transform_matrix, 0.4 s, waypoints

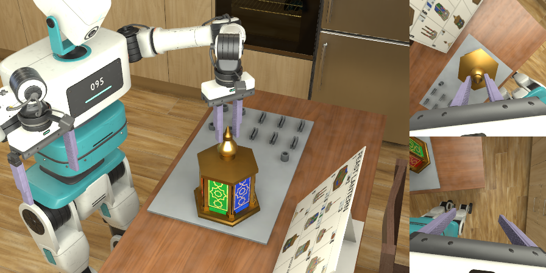R 274 -291 1167, 0 0 -100, 0 -100 0, 128. L 487 125 1134, 1 -1 -100, -49 -87 0, 39. Base. Camera 1096 -835 1997, -46 65 -61, 82 57 -1
right matrix: 1.000 0.000 0.000 0.274 0.000 -1.000 0.000 -0.291 0.000 0.000 -1.000 1.167; gripper: 0.128
left matrix: 0.874 -0.487 0.013 0.487 -0.486 -0.874 -0.008 0.125 0.015 0.001 -1.000 1.134; gripper: 0.039
base: 0.000 0.000 0.000

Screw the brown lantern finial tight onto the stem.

right matrix: 1.000 0.000 0.000 0.274 0.000 -1.000 0.000 -0.290 0.000 0.000 -1.000 1.167
left matrix: 0.873 -0.488 0.013 0.487 -0.488 -0.873 -0.008 0.124 0.015 0.001 -1.000 1.135; gripper: 0.036
